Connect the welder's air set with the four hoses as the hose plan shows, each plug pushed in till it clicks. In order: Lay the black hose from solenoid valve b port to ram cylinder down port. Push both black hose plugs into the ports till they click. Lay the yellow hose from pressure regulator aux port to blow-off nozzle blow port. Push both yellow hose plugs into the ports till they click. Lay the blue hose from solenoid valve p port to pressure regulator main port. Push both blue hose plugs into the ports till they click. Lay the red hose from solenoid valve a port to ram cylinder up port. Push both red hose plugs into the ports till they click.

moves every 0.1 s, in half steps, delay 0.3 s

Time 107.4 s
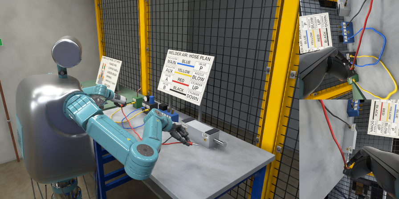C519 R542640494566570474536500593002t515536624i516560625m507545563e491607413 L451640618498570571400501496002t515465624i516441625m507455563e370620623

hold
hold
hold
hold
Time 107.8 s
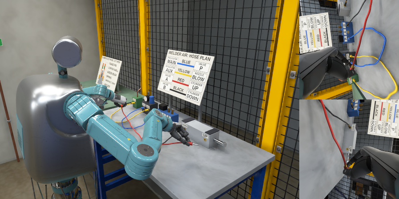C519 R542640494566570474536500593002t515536624i516560625m507545563e491607413 L451639618498570571400501496002t515465624i516441625m507455563e370620623

hold
hold
R501500504500496500500 L507502496500504500500
R504502509500490500500 L516502492500510500500
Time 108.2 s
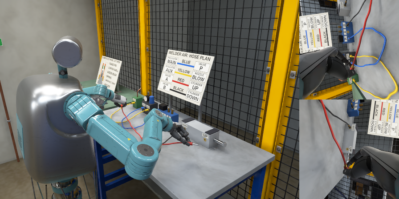C519 R542639494566570474536500593002t515536624i516560625m507545563e491607413 L451639618498570571400501496002t515465624i516441625m507455563e370620623

R508506515500482500500 L531504486500518500500
R511508520500476500500 L545508480500526500500
R513510528500468500500 L554510476500532500500
R516510531500464502500 L559510473500536500500t500489497
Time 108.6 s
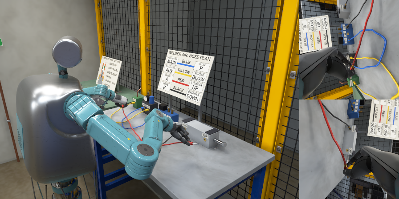C519 R543640496568570479529500596002t515536624i516560625m507545563e491607412 L455640616503570571400500503002t515465624i516441625m507455563e371620623

R519510532500462502500t500509497i501491497 L565510471498538500500t501487496i502511497
R518510531500462500500t501511496i502489497 L565510473498540500500t501485495i502513496
R517510533500462500500t501513495i502488496 L565510473500540498500t502484495i503516495
R517510533500462500500t502515495i503486495 L563510474500540498500t502482494i503518494
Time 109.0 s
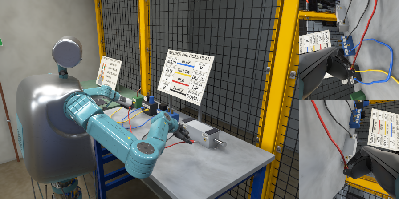C519 R546642503570571496504501600002t515536624i516560625m507545563e492605412 L468642610520570568404500528001t515465624i516441625m507455563e376620623

R519510532500462500500t502517494i503484494 L563510474500538500500t502481493i503519493
R520510530500464500500t502518493i503482493 L565510473500538500500t503481492i503519492
R520510530500464500500 L565512473498540500500
R519510532502462500500 L564512476498538500500
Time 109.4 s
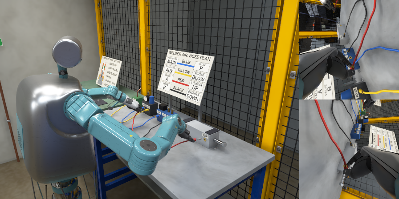C519 R550645511569571516477501597001t515537624i517560625m507545563e495605416 L483644604538570560416500554001t514464624i516441626m507455563e382619622

R518512531502466500500t503516494i502484494 L561514479500534498500
R518518529500472500500t502514495i501486495 L555520482500530498500
R517526525500478500500t503512496i501488496 L543528491500522500500
R515534519500486500500t502507498i500493498m500500499 L533532500500514500500
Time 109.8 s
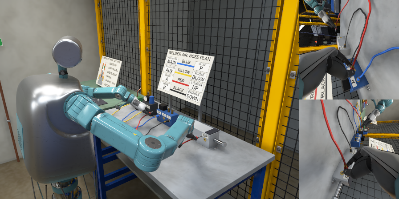C519 R554647518562571534453500588000t514537624i517560625m507545563e498607423 L497647599553571547434500575001t514464624i517442626m507455563e391616621

R514538513 L522536505t503484494i501516494
R513536509 L514536507t503489497i500510497
R510528506 L508528506t503491498i500508498
R505516505 L505516505
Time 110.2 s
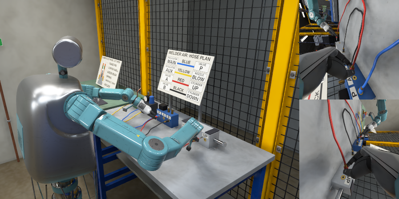C519 R557654523558571540443500582001t515536624i516560625m507545562e500613431 L505654598558570541443500582001t514464624i517442626m507455563e396615619

R503506503 Li501509497
L500502500
hold
hold
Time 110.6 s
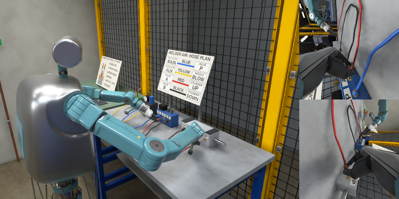C519 R558658524558571540443500582001t515536624i516560625m507545562e500615433 L506658599558571541443500582001t516464624i516441626m507455563e397617618

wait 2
L498500499
hold
L500500498
hold
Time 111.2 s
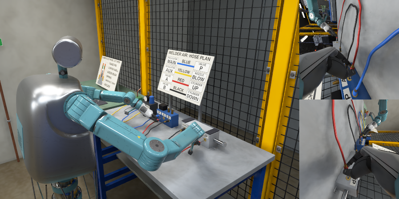C519 R559658524558571540443500582001t515536624i516560625m507545562e500615433 L506658599558571541443500582002t516465624i516441626m507455563e397617618

hold
R501500504499498502500 L506498499499500502500
R504498507497498505500 L512496499497500505500
R505496511495500505500 L518494499495500505500
R507496513495500505500 L519494501495500505500e524482496
R509498512497500505500 L517496504e520484497
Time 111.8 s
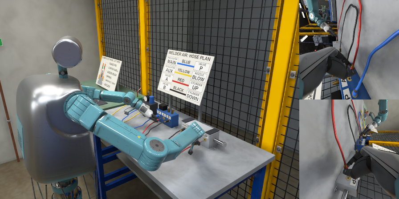C519 R559658525557572540443500582001t515536624i516560625m507545562e501615435 L507658598557572540443500582002t516465624i516441626m507455563e399616618

R511500510 L514498507
R510500508 L509500510t500490497
R511498503 L503498512
R511500501 L501500512
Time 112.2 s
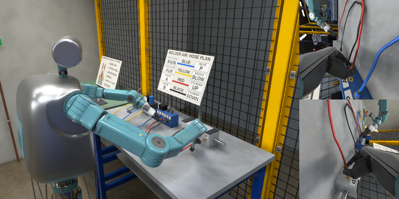C519 R560657527554575538443500582001t515536624i516560625m507545562e502614439 L511657599555574538443500582002t516465624i516441626m507455563e403613617

R508502500 L501502512
R506502500 L502504510
R504502501t501506498i501494498 L503504505t501493498i501507498
R503502503t500502499i500498499 Lt500498499i500502499
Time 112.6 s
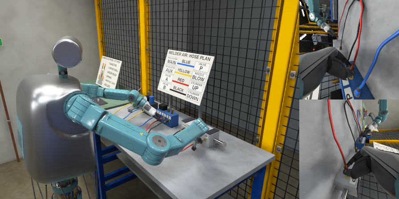C519 R563657528554575538443500582001t515536624i516560625m507545562e503614441 L511657601555574538443500582001t514464624i516441626m507455563e403613617

Rt500499500i500501500 Lt500501500i500499500
R502502501t500499500i500502500 Lt500501500i500499500
Rt500498500i500502500 Lt500502500i500498500
Rt500498500i500502500 Lt500502500i500498500
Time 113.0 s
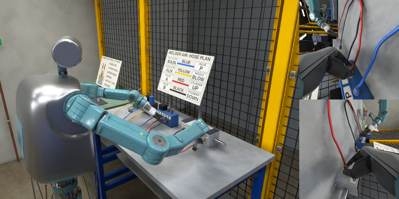C519 R563658528554575538443500582002t515536624i516561625m507545562e503614442 L512658602555574538443500582002t515465624i516440626m507455563e403613617

Rt500496500i500504500 Lt500506500i499494500m500500502
Rt500495500i499502500m500499505 Li499495500
Rm500499506 Li500497500m500501507
Rt500497500m500500506 Lt501501500m500501504
